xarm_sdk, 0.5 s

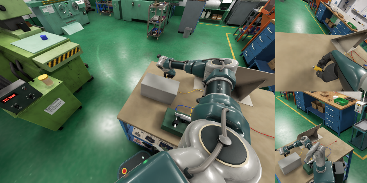R 512 -569 47, 12 -2 -99, -26 -97 -2, 9, tips 15 33 124, 24 57 126, 6 58 125, -10 43 56, -22 42 51. Base. Head -30 52. Camera 118 -44 617, 53 -30 -79, -50 -87 0
arm.set_servo_cartesian([511.7, -568.8, 46.7, -179.0, -7.1, -14.9])
arm.set_gripper_position(81)
arm.move_thumb(14.6, 33.2, 124.4)
arm.move_index(23.8, 56.6, 125.7)
arm.move_middle(6.4, 58.3, 125.3)
arm.move_ring(-10.5, 42.6, 55.8)
arm.move_little(-21.9, 41.9, 50.8)
base.move(0.0, 0.0, 0.0)
head.move(-29.9, 52.1)

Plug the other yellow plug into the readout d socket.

arm.set_servo_cartesian([524.0, -565.8, 54.8, -179.5, -7.2, 6.3])
arm.set_gripper_position(0)
arm.move_thumb(16.8, 49.7, 119.1)
arm.move_index(22.0, 47.7, 122.4)
arm.move_middle(5.7, 51.4, 122.1)
arm.move_ring(-10.7, 42.8, 55.5)
arm.move_little(-21.4, 41.7, 51.0)
base.move(0.1, 0.1, 0.0)
head.move(-29.8, 52.0)
